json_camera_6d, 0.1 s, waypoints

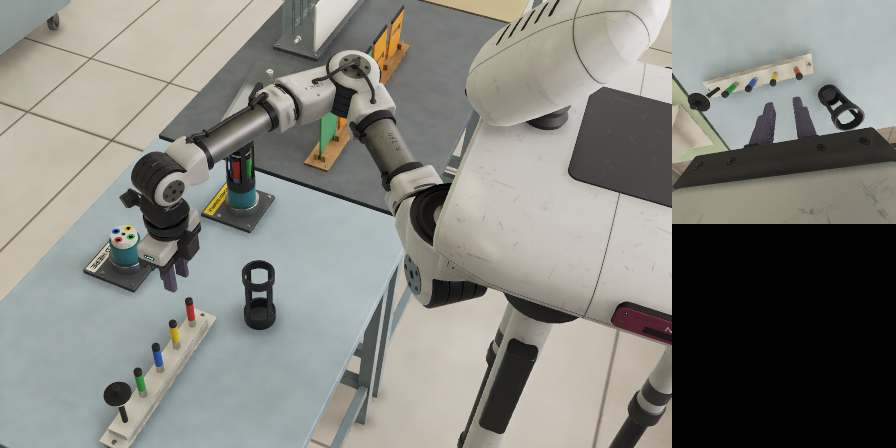R -268 89 1295, -4 69 72, 40 -65 65, 25. Base. Camera 1205, 5 -69 -72
{"arm": {"position": [-0.268, 0.089, 1.295], "rotation": [-0.915, -0.317, 0.252, 0.402, -0.646, 0.649], "gripper": 0.025}, "base": [0.000, 0.000, 0.000]}

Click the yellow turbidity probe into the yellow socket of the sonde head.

{"arm": {"position": [-0.290, 0.124, 1.310], "rotation": [-0.926, -0.301, 0.227, 0.374, -0.656, 0.656], "gripper": 0.025}, "base": [0.000, 0.000, 0.000]}
